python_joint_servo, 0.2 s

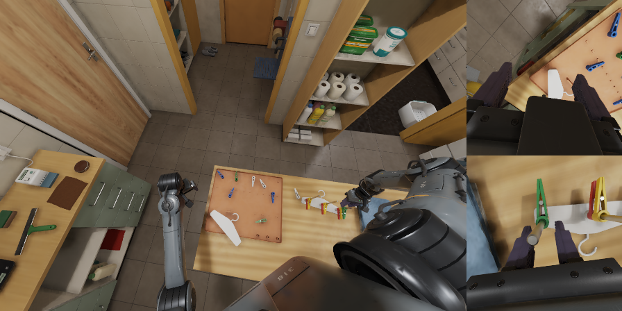R joints -6 72 -80 55 -20 27 122, -30 -645 107, -23 21 -95, 68 74 0, 33. L joints 8 -3 -19 92 -1 -100 21, 453 97 266, 0 0 -100, 0 -100 0, 94. Torso joints 772. Base. Camera 211 -30 1042, 35 -21 -91, -51 -86 0
right.servo_j([-0.103, 1.253, -1.399, 0.964, -0.343, 0.476, 2.135])
right.gripper.move(0.033)
left.servo_j([0.132, -0.051, -0.338, 1.604, -0.026, -1.746, 0.367])
left.gripper.move(0.094)
torso.move(0.772)
base.move(0.000, 0.000, 0.000)

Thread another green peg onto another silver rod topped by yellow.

right.servo_j([-0.037, 1.322, -1.399, 1.064, -0.391, 0.433, 2.036])
